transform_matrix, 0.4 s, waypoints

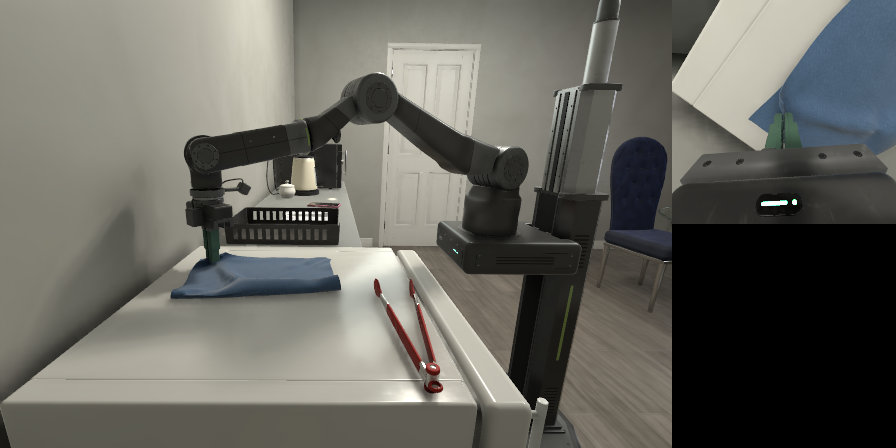R 781 221 872, 0 0 -100, -77 64 0, 3. Camera 515 920 1124, -1 -97 -24, -100 1 1
matrix: -0.636 -0.772 0.000 0.781 -0.772 0.636 0.000 0.221 0.000 0.000 -1.000 0.872; gripper: 0.003

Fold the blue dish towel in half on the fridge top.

matrix: -0.636 -0.772 -0.001 0.781 -0.772 0.636 -0.001 0.221 0.001 0.001 -1.000 0.872; gripper: 0.053
